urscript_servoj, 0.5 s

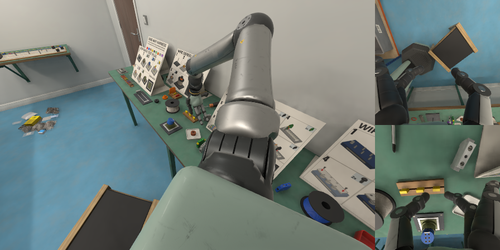R joints -13 118 -27 89 -48 28 -59, 357 -680 53, 0 0 -100, -90 43 0, 29, tips 0 -26 145, 23 97 134, 0 21 146, -23 99 133. L joints 138 30 -123 119 -66 33 -41, 454 149 214, 0 0 -100, 82 -57 0, 57, tips 0 38 145, 23 -102 130, 0 -36 146, -23 -99 133. Torso joints 656. Base. Head -63 43. Camera 92 -76 588, 33 -65 -69, -89 -46 0
servoj([-0.2356, 2.0510, -0.4766, 1.5454, -0.8366, 0.4856, -1.0214]) # right
rq_move(196) # right
set_thumb([0.000, -0.026, 0.145]) # right
set_index([0.023, 0.097, 0.134]) # right
set_middle([0.000, 0.021, 0.146]) # right
set_ring([-0.023, 0.099, 0.133]) # right
servoj([2.4114, 0.5308, -2.1415, 2.0722, -1.1465, 0.5713, -0.7210]) # left
rq_move(141) # left
set_thumb([0.000, 0.038, 0.145]) # left
set_index([0.023, -0.102, 0.130]) # left
set_middle([0.000, -0.036, 0.146]) # left
set_ring([-0.023, -0.099, 0.133]) # left
set_torso([0.656])
set_base([0.000, 0.000, 0.0000])
set_head([-1.0939, 0.7564])

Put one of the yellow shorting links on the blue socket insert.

servoj([-0.2826, 2.0156, -0.4518, 1.5298, -0.8177, 0.4548, -1.0213]) # right
rq_move(213) # right
set_thumb([0.000, -0.020, 0.144]) # right
set_index([0.023, 0.102, 0.130]) # right
set_middle([0.000, 0.017, 0.145]) # right
set_ring([-0.023, 0.102, 0.129]) # right
rq_move(139) # left
set_thumb([0.000, 0.039, 0.144]) # left
set_ring([-0.023, -0.103, 0.129]) # left
set_base([0.000, 0.000, -0.0003])
